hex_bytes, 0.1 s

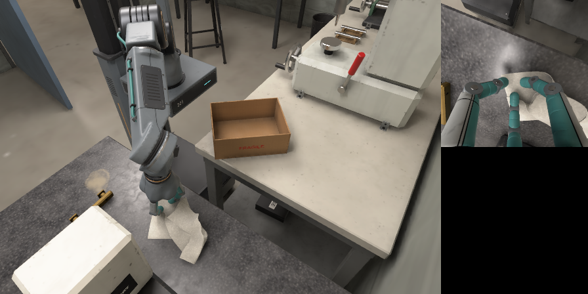R -174 650 409, -12 98 13, 68 18 -72, 24, tips 0 -20 146, 17 10 146, -18 10 147. Camera 771, -2 73 68, 100 3 0

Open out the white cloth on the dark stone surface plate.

80080381C800800800D4C800800800800800800800800800
